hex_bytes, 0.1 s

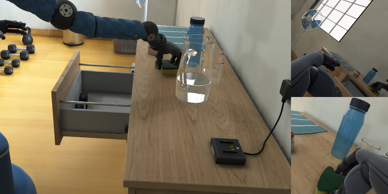R 119 484 1259, 0 95 32, 91 -13 38, 35, tips 17 16 125, 25 68 126, 6 67 125, -15 72 121. L -551 435 1416, 88 13 -45, -47 18 -86, 96, tips 17 13 122, 29 -106 123, 6 -107 125, -18 -107 121. Camera 1311, 3 45 89, 100 -6 0

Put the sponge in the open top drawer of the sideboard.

81277B7F0800800800CA9800800800800800800800800800800800800800800800800800800000800800800800800800800800800800800800
